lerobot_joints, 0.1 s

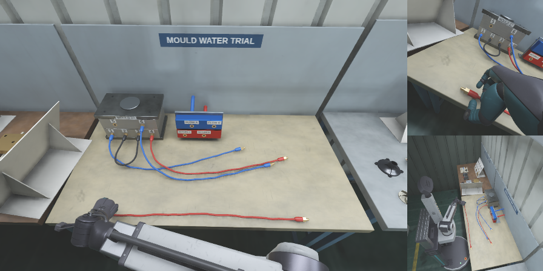R joints -74 78 49 -34 -58 93, 296 570 44, -5 28 -96, 100 0 -5, 15, tips 17 24 104, 17 71 105, 6 37 87, -9 32 79, -18 32 70. Torso joints 695. Base. Camera 31 175 822, 66 1 -75, 2 -100 0
{"j1.pos": -73.7, "j2.pos": 78.4, "j3.pos": 48.7, "j4.pos": -34.2, "j5.pos": -58.2, "j6.pos": 93.1, "grip.pos": 16, "thumb_x.pos": 16.8, "thumb_y.pos": 24.2, "thumb_z.pos": 103.6, "index_x.pos": 17.1, "index_y.pos": 71.0, "index_z.pos": 105.0, "middle_x.pos": 6.0, "middle_y.pos": 36.8, "middle_z.pos": 87.3, "ring_x.pos": -8.8, "ring_y.pos": 31.8, "ring_z.pos": 78.6, "little_x.pos": -18.2, "little_y.pos": 32.1, "little_z.pos": 70.2, "t1.pos": 694.8, "forward.pos": 0.0, "left.pos": 0.0, "turn_left.pos": 0.0}

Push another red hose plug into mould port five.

{"j1.pos": -73.8, "j2.pos": 77.7, "j3.pos": 49.8, "j4.pos": -34.0, "j5.pos": -57.6, "j6.pos": 93.3, "grip.pos": 16, "thumb_x.pos": 16.8, "thumb_y.pos": 23.8, "thumb_z.pos": 103.4, "index_x.pos": 17.0, "index_y.pos": 71.6, "index_z.pos": 105.0, "middle_x.pos": 5.9, "middle_y.pos": 37.0, "middle_z.pos": 87.6, "ring_x.pos": -9.2, "ring_y.pos": 31.5, "ring_z.pos": 78.5, "little_x.pos": -17.8, "little_y.pos": 32.4, "little_z.pos": 70.7, "t1.pos": 694.8, "forward.pos": -0.1, "left.pos": 0.0, "turn_left.pos": 0.0}
